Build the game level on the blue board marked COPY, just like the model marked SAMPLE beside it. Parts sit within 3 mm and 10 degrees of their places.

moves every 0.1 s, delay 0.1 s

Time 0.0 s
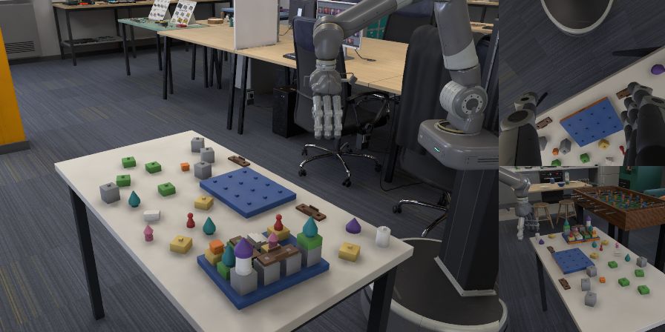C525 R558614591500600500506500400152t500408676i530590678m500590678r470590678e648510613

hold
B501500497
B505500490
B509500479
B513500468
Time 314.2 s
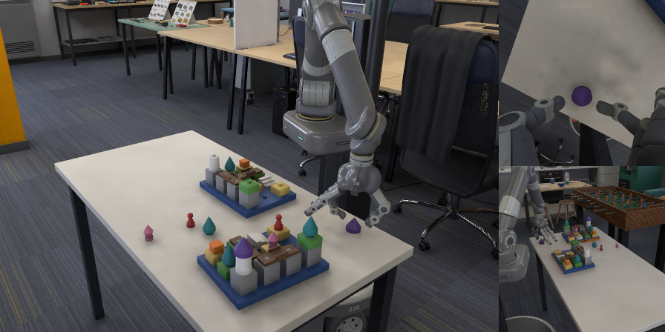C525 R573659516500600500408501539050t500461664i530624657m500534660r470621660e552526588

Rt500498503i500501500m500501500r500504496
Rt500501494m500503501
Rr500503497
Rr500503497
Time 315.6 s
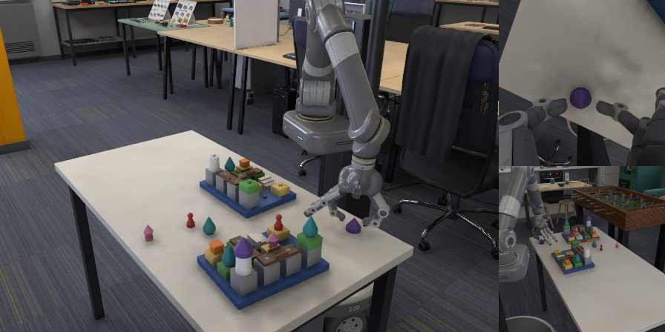C525 R573662516497600501408497538046t500464658i530624657m500534660r470619662e554528587

R501505500
R500505501
R499505501
R499505501
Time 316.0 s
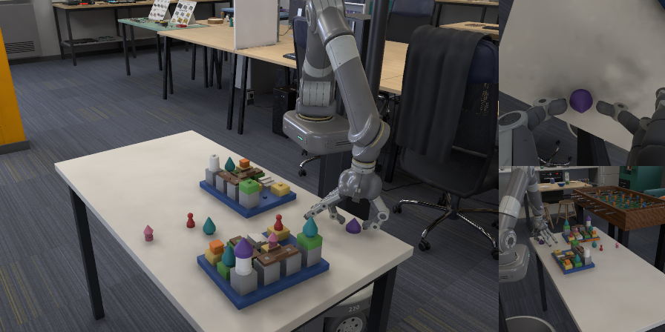C525 R573664517497600501408497538046t500464658i530624657m500534660r470619662e554529586

R500504500
R500503500
R500503500e497502498
Re497502498
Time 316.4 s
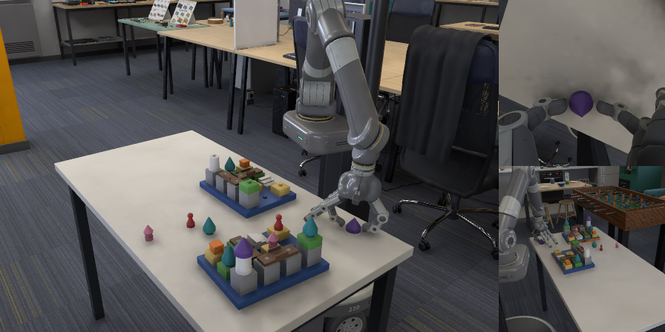C525 R573666517497600501408497538046t500464658i530624657m500534660r470619662e554529585

R500502500
R501502500
hold
R500501500
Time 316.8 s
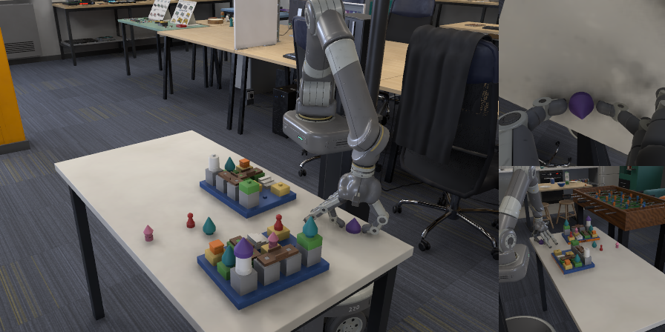C525 R573667516497600501408497538046t500464657i530624657m500534660r470619662e553530584

hold
R500500500t500499501
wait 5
Rt500500501m500498500
Rt500504500m500495500
Rm500495500
Rm500495500
Rt500506500m500495500
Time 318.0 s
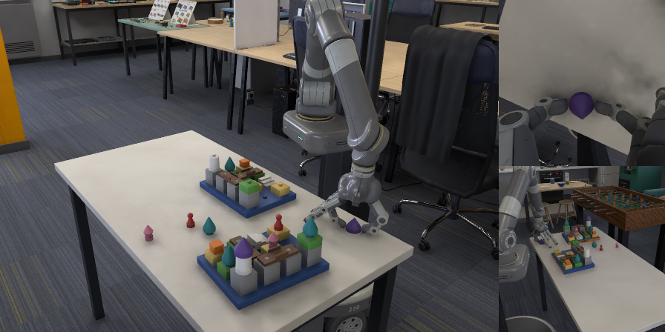C525 R573667516497600501408497538041t500466658i530624657m500530660r470619662e553530584

Rt500502500i500500501m500498499r500505495
Rt500503499i500495504m500495498r500503497
Rt500504498i500493506m500492496r500498501
Ri500490508r500495504
Rt500505499i500493505m500492497r500495504
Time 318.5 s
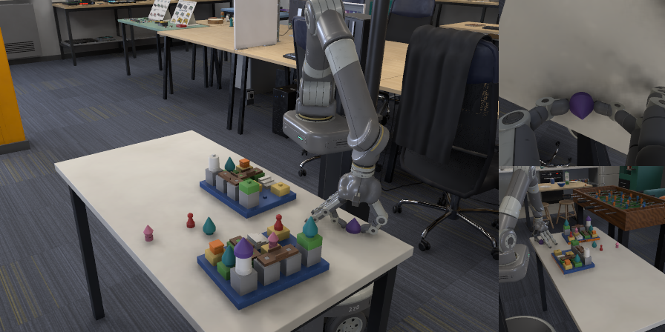C525 R573667516497600501408497538037t500468658i530618663m500529660r470616664e553530584

Ri500496503r500496503
R501501500500500500500i500497502
Rt500505498i500497502r500496502
hold
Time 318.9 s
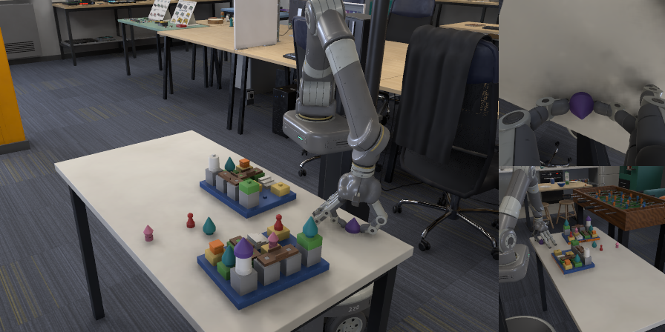C525 R573667517496600501408496538037t500468658i530611668m500528660r470612668e554530584

R501500500
R501498500r500492505
R501496500
R500495500r500492505
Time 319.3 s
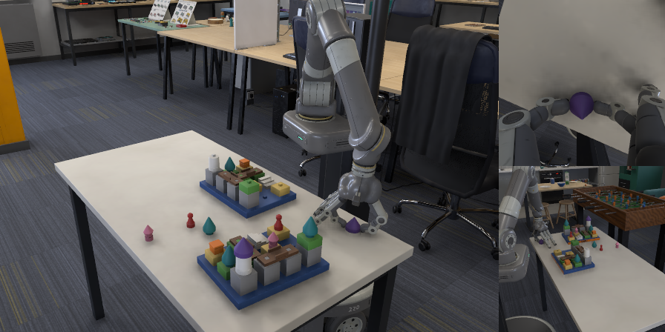C525 R573666517495600501408495538037t500469658i530608670m500529660r470608670e554530584

R500496500
R500496500
hold
hold
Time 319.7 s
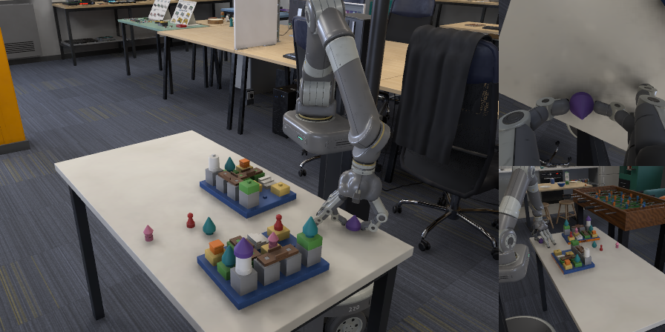C525 R573664517496600501408496538037t500469658i530605672m500529660r470601674e554529585

hold
hold
hold
R500494500
R500489500
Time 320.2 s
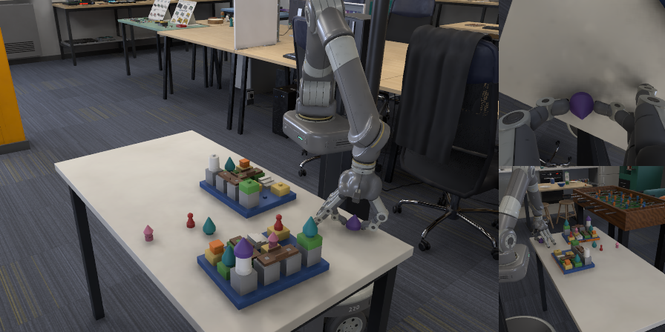C525 R573664517496600501408496538037t500469658i530605672m500529660r470601674e554529585

R500484500
R500481500
R499476501
R496472502
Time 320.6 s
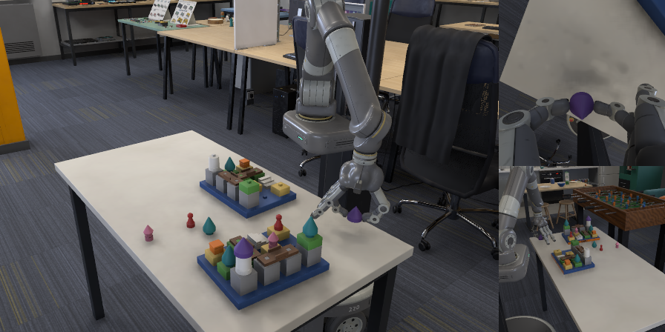C525 R573656517496600501408496538037t500469658i530605672m500529660r470601674e554526589

R489472507
R482474513
R474478519
R468483522
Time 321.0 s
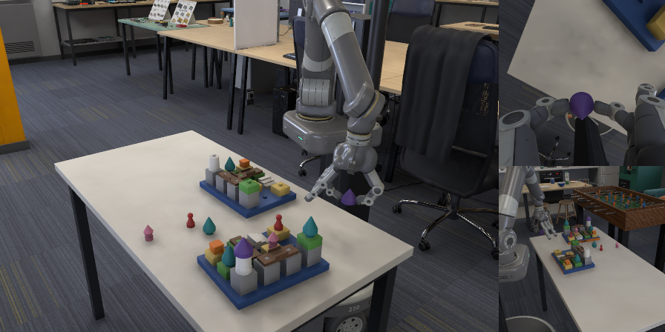C525 R567644521496600500408496538037t500469658i530605672m500529660r470600674e553520597

R464488524
R463490525
R463490526
R463490526
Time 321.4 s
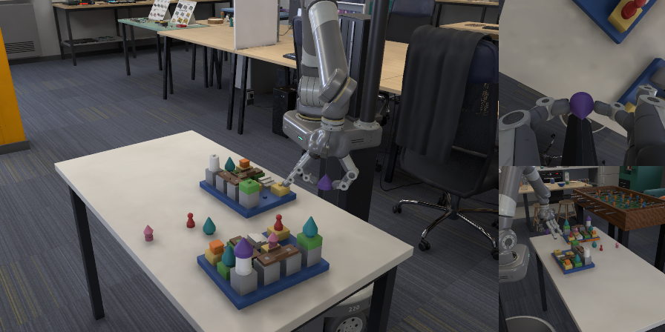C525 R551639531497600500408497538037t500469658i530605672m500529660r470600674e550514610

R463490525
R464490524501501501500
R464489525
R463489526
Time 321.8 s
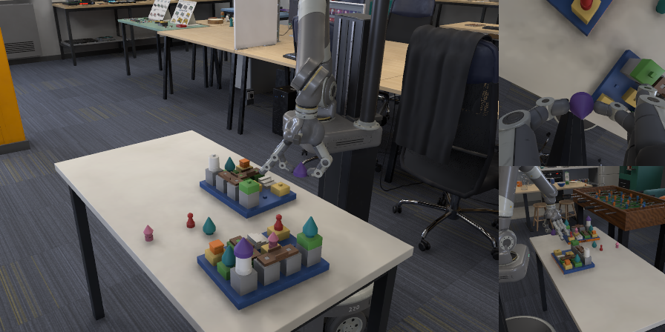C525 R535635542496600501408496539036t500469658i530605672m500529660r470600674e549510620

R462490526
R463490525
R463492526
R462494525
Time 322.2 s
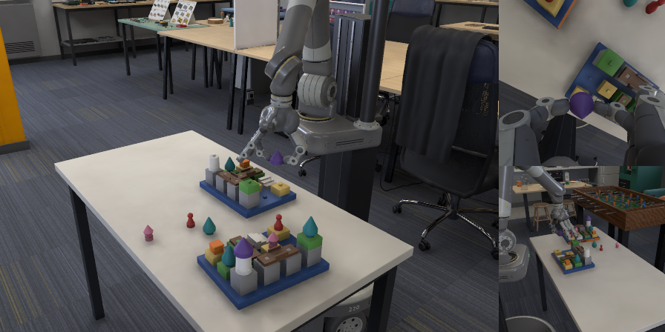C525 R518630554496600501408496539036t500469658i530605672m500528660r470600674e550507629

R461496523
R460498521
R460499521
R461499521
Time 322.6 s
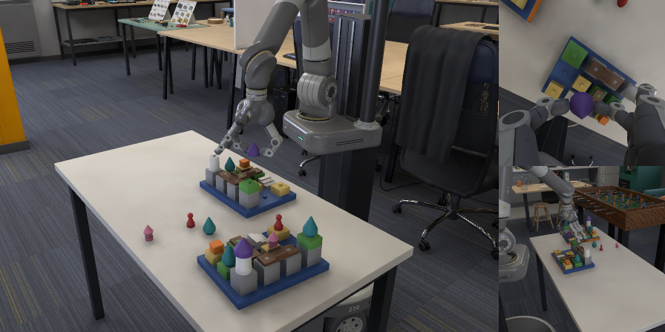C525 R501629564496600501408496539036t500469658i530605672m500528660r470600674e549507633

R462498522
R463498522
R466499520
R470501518
